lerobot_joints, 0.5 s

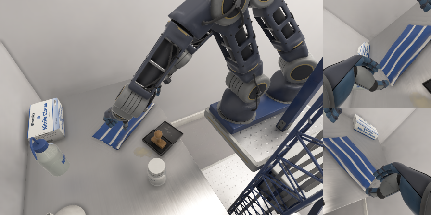R joints -54 38 26 96 -71 30 89, 415 438 123, -6 8 -100, 74 67 1, 36, tips 12 15 105, 18 63 106, 3 63 106, -10 63 102. L joints 87 27 -5 110 60 40 -107, 290 619 129, 0 -1 -100, -86 -51 0, 36, tips 12 -15 104, 17 -64 106, 3 -64 106, -11 -64 102. Torso joints 580. Camera -163 643 646, 64 -28 -71, -42 -91 -2
{"right_j1.pos": -53.9, "right_j2.pos": 37.8, "right_j3.pos": 25.8, "right_j4.pos": 96.2, "right_j5.pos": -71.4, "right_j6.pos": 29.6, "right_j7.pos": 88.7, "right_grip.pos": 44, "right_thumb_x.pos": 12.4, "right_thumb_y.pos": 14.8, "right_thumb_z.pos": 104.7, "right_index_x.pos": 17.6, "right_index_y.pos": 63.3, "right_index_z.pos": 105.6, "right_middle_x.pos": 3.2, "right_middle_y.pos": 63.2, "right_middle_z.pos": 105.6, "right_ring_x.pos": -10.3, "right_ring_y.pos": 63.4, "right_ring_z.pos": 102.1, "left_j1.pos": 87.4, "left_j2.pos": 26.8, "left_j3.pos": -4.8, "left_j4.pos": 110.1, "left_j5.pos": 60.0, "left_j6.pos": 40.0, "left_j7.pos": -107.1, "left_grip.pos": 44, "left_thumb_x.pos": 12.5, "left_thumb_y.pos": -15.2, "left_thumb_z.pos": 104.4, "left_index_x.pos": 17.3, "left_index_y.pos": -63.8, "left_index_z.pos": 105.7, "left_middle_x.pos": 3.1, "left_middle_y.pos": -63.5, "left_middle_z.pos": 105.6, "left_ring_x.pos": -10.6, "left_ring_y.pos": -63.7, "left_ring_z.pos": 102.0, "t1.pos": 579.9}

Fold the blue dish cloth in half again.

{"right_j1.pos": -43.6, "right_j2.pos": 50.6, "right_j3.pos": 41.7, "right_j4.pos": 85.9, "right_j5.pos": -67.7, "right_j6.pos": 24.7, "right_j7.pos": 49.3, "right_grip.pos": 49, "right_thumb_x.pos": 12.5, "right_thumb_y.pos": 12.8, "right_thumb_z.pos": 105.2, "right_index_x.pos": 17.5, "right_index_y.pos": 65.4, "right_index_z.pos": 105.5, "right_middle_x.pos": 3.2, "right_middle_y.pos": 65.2, "right_middle_z.pos": 105.6, "right_ring_x.pos": -10.3, "right_ring_y.pos": 65.5, "right_ring_z.pos": 102.1, "left_j1.pos": 84.7, "left_j2.pos": 38.1, "left_j3.pos": -0.4, "left_j4.pos": 94.4, "left_j5.pos": 47.5, "left_j6.pos": 55.4, "left_j7.pos": -116.7, "left_grip.pos": 49, "left_thumb_x.pos": 12.6, "left_thumb_y.pos": -12.9, "left_thumb_z.pos": 104.3, "left_index_x.pos": 17.2, "left_index_y.pos": -65.8, "left_index_z.pos": 105.7, "left_middle_x.pos": 3.1, "left_middle_y.pos": -65.5, "left_middle_z.pos": 105.6, "left_ring_x.pos": -10.5, "left_ring_y.pos": -65.8, "left_ring_z.pos": 101.9, "t1.pos": 579.3}
